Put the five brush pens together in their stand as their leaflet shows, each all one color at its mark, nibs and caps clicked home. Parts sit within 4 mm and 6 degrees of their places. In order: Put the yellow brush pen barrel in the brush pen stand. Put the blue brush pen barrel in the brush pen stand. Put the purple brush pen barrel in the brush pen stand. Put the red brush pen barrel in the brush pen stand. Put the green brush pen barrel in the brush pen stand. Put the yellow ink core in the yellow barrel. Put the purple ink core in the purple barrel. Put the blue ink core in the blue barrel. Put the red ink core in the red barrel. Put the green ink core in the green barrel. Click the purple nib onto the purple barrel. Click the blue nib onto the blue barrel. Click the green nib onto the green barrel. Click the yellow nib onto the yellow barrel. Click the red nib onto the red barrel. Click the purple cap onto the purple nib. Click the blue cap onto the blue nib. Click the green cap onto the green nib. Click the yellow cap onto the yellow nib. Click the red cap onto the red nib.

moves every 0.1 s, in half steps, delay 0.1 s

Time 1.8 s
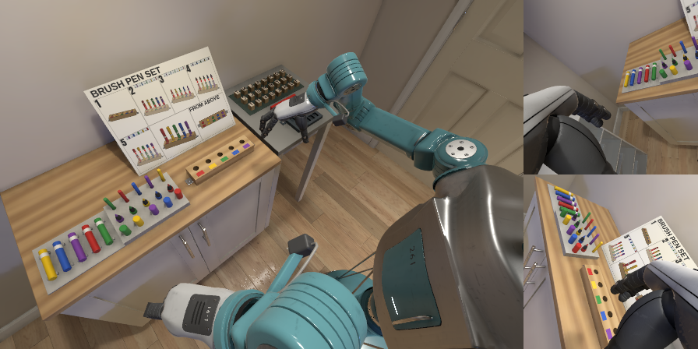C555 R522620371500600500401500514096t515488623i521606624m504606625e581625402 L486597261500600500599500485096t515512623i521394624m504394625e530599209

hold
B500501498
B501503492
B501505484
B502508477
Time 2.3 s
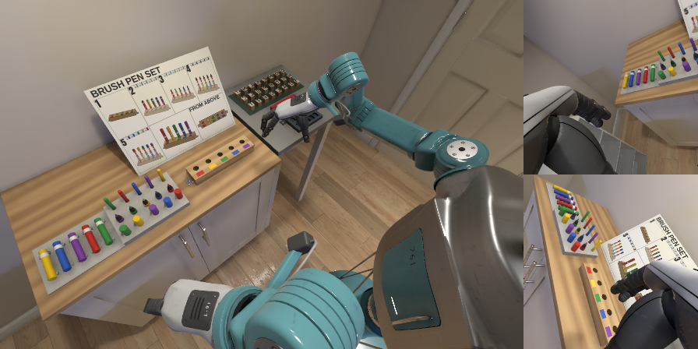C555 R523620371500600500401500515096t515488623i521606624m504606625e582625402 L486597262500600500599500484096t515512623i521394624m504394625e529599210

B503511469
B504513462
B504515456
B505517449
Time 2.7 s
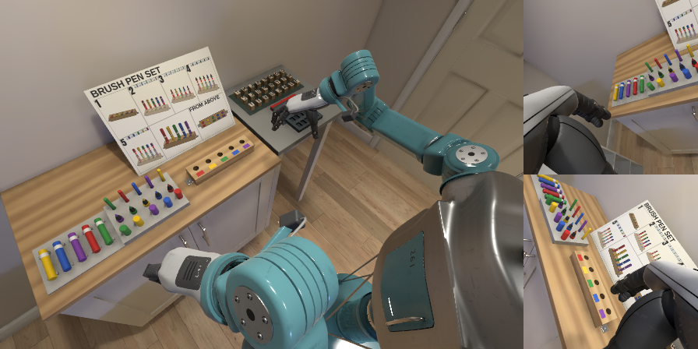C555 R531620377500600500403500526096t515488623i521606624m504606625e591625402 L482597273500600500596500474096t515512623i521394624m504394625e521599215

B505519443
B506521438
B507523434
B507524429
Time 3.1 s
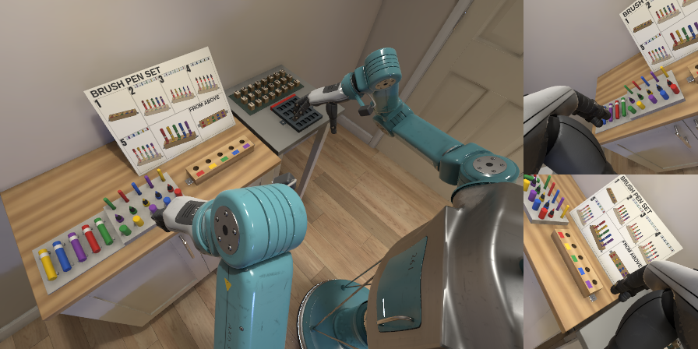C555 R547620386500600500410500543096t515488623i521606624m504606625e610625399 L480597292500600500590500456096t515512623i521394624m504394625e507599227

B507525426
B508526423
B509526421
B509527420
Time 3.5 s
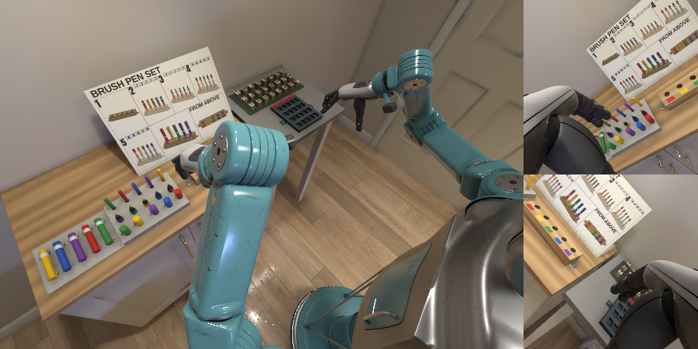C555 R568620392500600500423500563096t515488623i521606624m504606625e632625391 L481597317500600500577500437096t515512623i521394624m504394625e493599247

B508527420
B508527420
B508526421
B508526422
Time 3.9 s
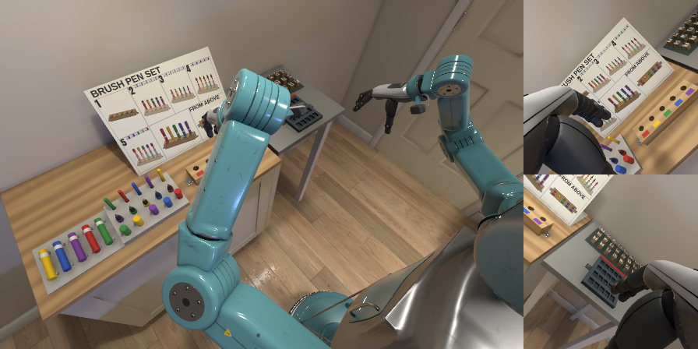C555 R589620393500600500438500579096t515488623i521606624m504606625e654625376 L488597339500600500562500421096t515512623i521394624m504394625e483599271

B508525425
B508524428
B507523432
B506522436
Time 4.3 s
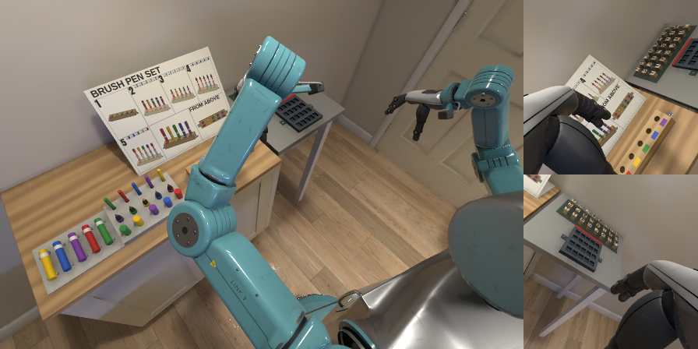C555 R614620389500600500461500592096t515488623i521606624m504606625e670625357 L502597363500600500539500408096t515512623i521394624m504394625e480599296

B505520442
B505518448
B505516453
B504513459
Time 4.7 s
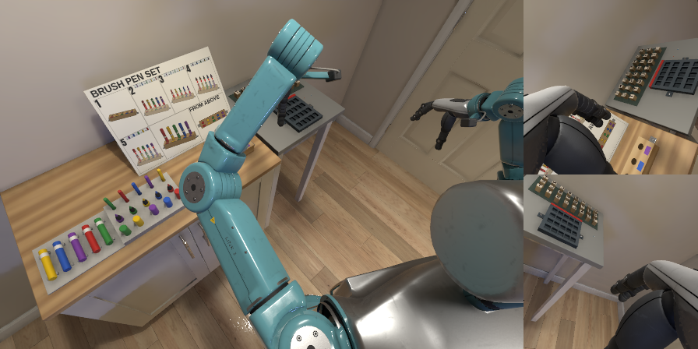C555 R628620382500600500476500597096t515488623i521606624m504606625e679625340 L513597375500600500524500403096t515512623i521394624m504394625e481599315

B503511467
B502509475
B501506482
B501503489
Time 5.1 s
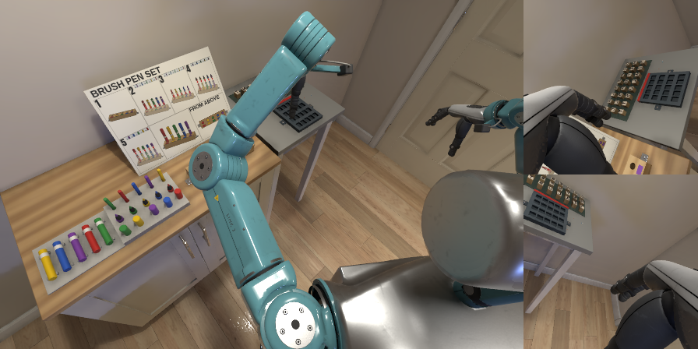C555 R637620377500600500487500599096t515488623i521606624m504606625e683625330 L522597382500600500513500401096t515512623i521394624m504394625e483599326

hold
hold
hold
hold
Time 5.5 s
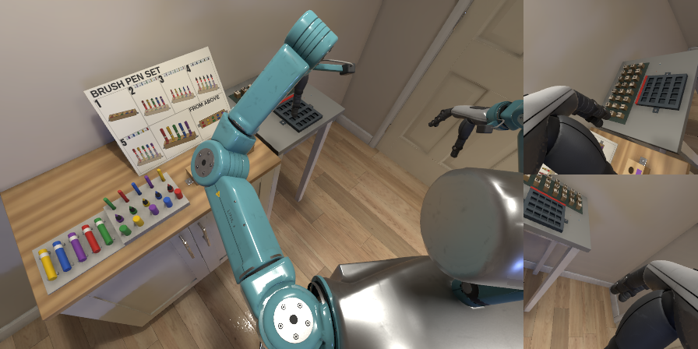C555 R638620377500600500488500599096t515488623i521606624m504606625e684625328 L523597383500600500511500401096t515512623i521394624m504394625e484599328

hold
L461510480500484500500t500499500i500501500m500501500e456496476
L422520459500470500500t500494501i500506501m500507500e419492452
L403524448500464500500t500489501i500511501m500512500e410490440
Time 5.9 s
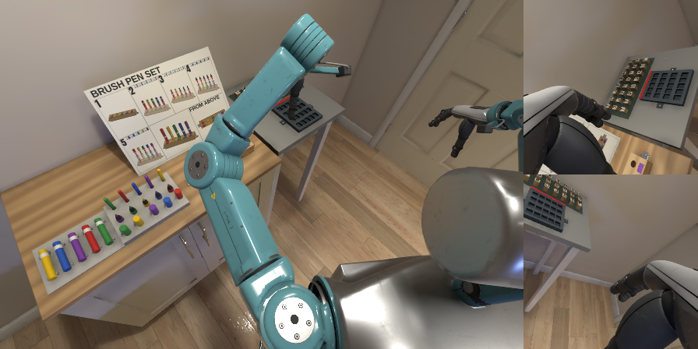C555 R638620377500600500488500599096t515488623i521606624m504606625e684625328 L518599381500600500519500402096t515511623i521396625m504394625e481599326

L406526450500464500500t500485501i500514501m500512500e417492435
L407524453498464499500t500487500i500512500m500512500e429492435
L408524451498464499500t500488500i500511500m500512500e435494432
L406524450500464500500t500488500i500511500m500512500e440494427
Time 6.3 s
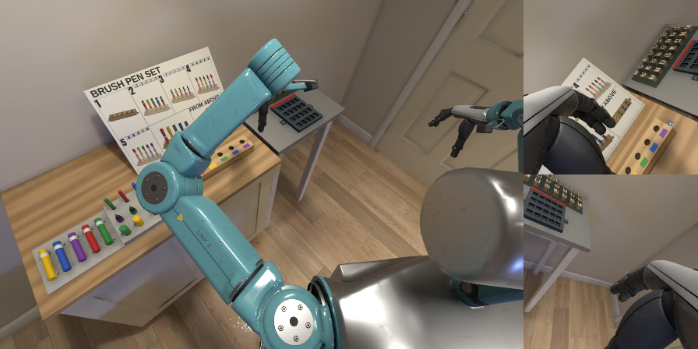C555 R638620377500600500488500599096t515488623i521606624m504606625e684625328 L498604370500600500544500410069t515495624i521412626m504410625e463597312

L406524450500464500500t500487500i500511500m500512500e447496427
L406524450497462501500t500489500i500512500m500512500e453500428
L406524452497464501500t500491500i500512500m500512500e462504433
L407526453500464500500t500491500i500506500m500511500e466506430
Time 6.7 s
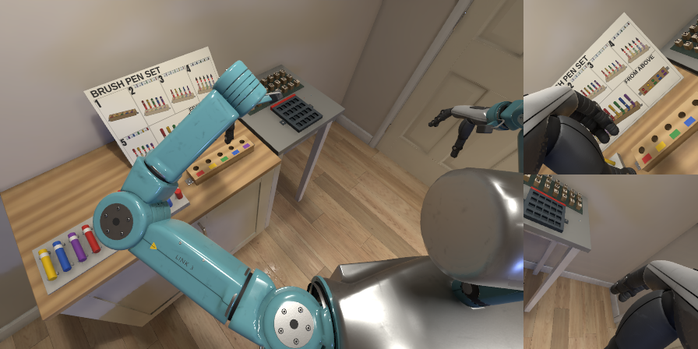C555 R638620377500600500488500599096t515488623i521606624m504606625e684625328 L478609359500600500567500426040t515481624i521426626m504426625e451597297

L407524453500464500500t500496500i500506500m500505500e470508431
L406524450500464500500t500497500m500503500e475510431
L406526450499464502500
L406526450499464502500t500492498i500505498m500504499
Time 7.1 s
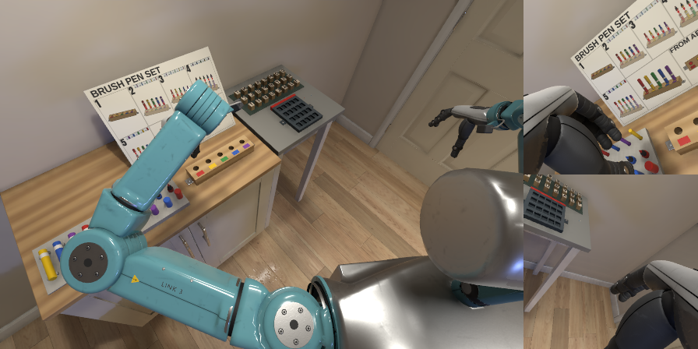C555 R638620376500600500488500599096t515488623i521606624m504606625e684625328 L458615349500600500584500446026t515475625i521434626m504433625e444599281

L406524450500462500500t500499500i500501500m500501500
L408524451500462500500t500495499i500504499m500502499
L407524453499464502500t500501501i500498501m500499501
L407526453499464502500m500499500
